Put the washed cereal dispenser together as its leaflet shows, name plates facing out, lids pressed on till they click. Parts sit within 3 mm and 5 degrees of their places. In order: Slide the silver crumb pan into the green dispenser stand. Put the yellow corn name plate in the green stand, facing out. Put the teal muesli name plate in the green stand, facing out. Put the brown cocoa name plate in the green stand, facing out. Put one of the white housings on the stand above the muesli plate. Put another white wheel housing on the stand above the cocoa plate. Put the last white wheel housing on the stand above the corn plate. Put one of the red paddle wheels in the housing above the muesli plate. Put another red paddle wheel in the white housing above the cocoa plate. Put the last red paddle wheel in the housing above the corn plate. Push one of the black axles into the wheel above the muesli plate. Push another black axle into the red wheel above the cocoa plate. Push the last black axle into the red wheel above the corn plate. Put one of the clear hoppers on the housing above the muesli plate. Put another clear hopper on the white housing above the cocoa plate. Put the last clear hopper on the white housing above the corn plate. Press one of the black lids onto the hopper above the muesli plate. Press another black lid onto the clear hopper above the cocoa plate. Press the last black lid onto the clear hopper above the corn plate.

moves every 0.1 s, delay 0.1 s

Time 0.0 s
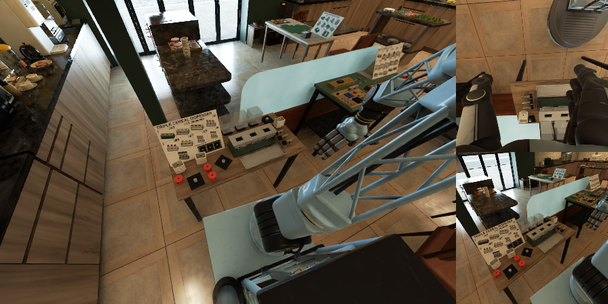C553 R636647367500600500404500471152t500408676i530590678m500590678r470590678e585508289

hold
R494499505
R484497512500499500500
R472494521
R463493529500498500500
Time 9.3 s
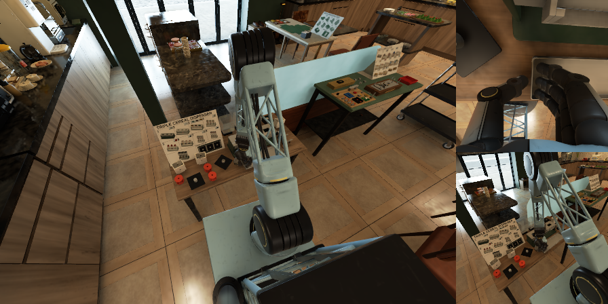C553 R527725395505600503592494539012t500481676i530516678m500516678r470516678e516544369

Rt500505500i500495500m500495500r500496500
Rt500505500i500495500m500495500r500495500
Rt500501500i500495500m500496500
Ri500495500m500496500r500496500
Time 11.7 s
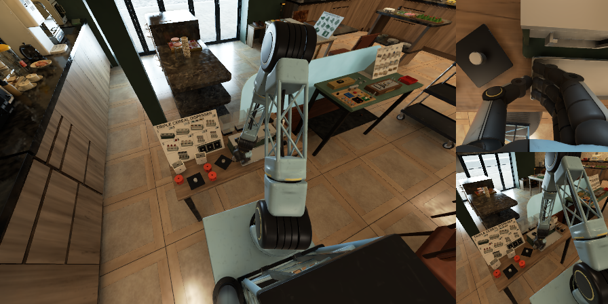C553 R521721399494597524592496538000t500489675i530509678m500509677r470509677e540540368

R497499502
hold
hold
hold
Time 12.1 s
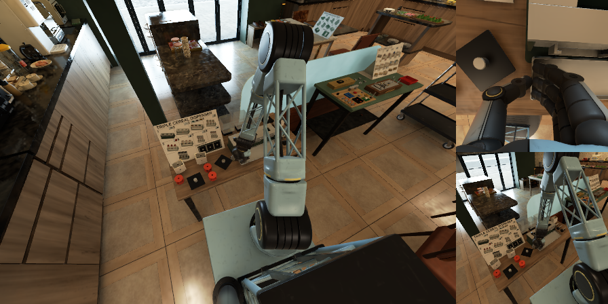C553 R519721401494597524592496539000t500489675i530509678m500509677r470509677e539540368

R500500500
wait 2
R500501501498500499500
R499502502496500498500t500520490m500488495
R498503503497500497500
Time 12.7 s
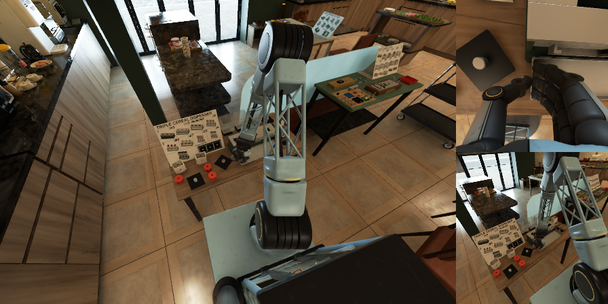C553 R519721401495597523592496539000t500489675i530509678m500509677r470509677e537540369

R498503502498500498500
hold
R500501500t500515493i500490496m500491496r500492497
Rt500505498i500496499m500497499r500497499
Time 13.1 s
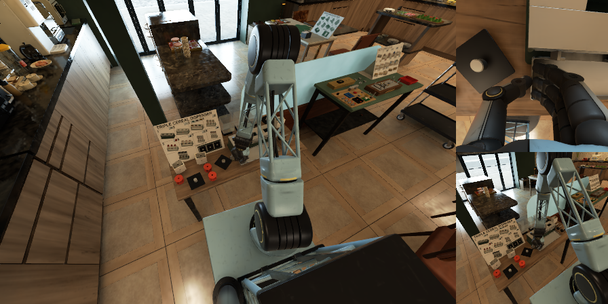C553 R519722402497598520592495539000t500489675i530509678m500509677r470509677e531541369

Rt500499500i500501500m500501500r500501500
hold
Ri500501500m500501500r500501500
Rt500500499i500501500m500501500
Rt500497500i500503500m500503500r500503500
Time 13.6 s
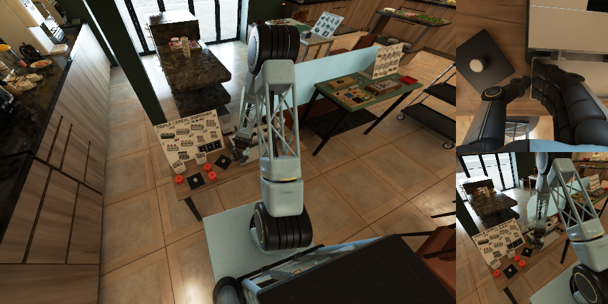C553 R519722402497598520592495539001t500487676i530511678m500511678r470511678e531541369

Rt500492500i500507500m500507500r500507500
Rt500489500i500510500m500509500r500510500
Rt500492500m500508500
hold
hold
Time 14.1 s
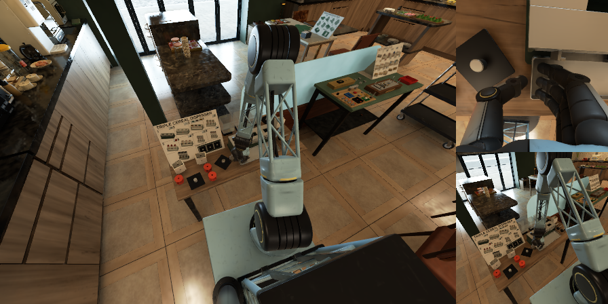C553 R519722402497598520592495539018t500478675i530520678m500519678r470520677e531541369

R501499500
R501492500
R500486500
R499485500
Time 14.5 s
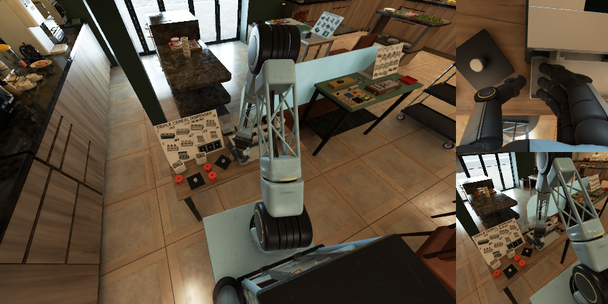C553 R519721402497598520592495539022t500477676i530522678m500521678r470521678e531540368

R500489500
R500494500
R500498500
hold
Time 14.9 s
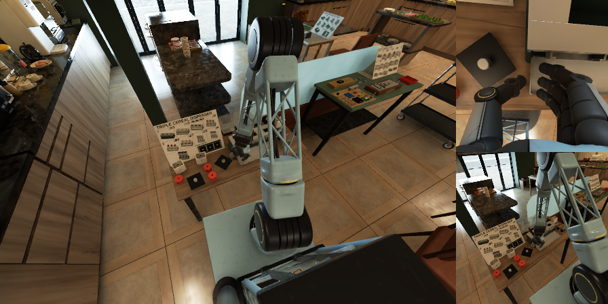C553 R519717402497598520592495539022t500477676i530522678m500521678r470521678e530536364

hold
hold
hold
hold
R501487500500498500500t500496500i500504499m500504500r500504500
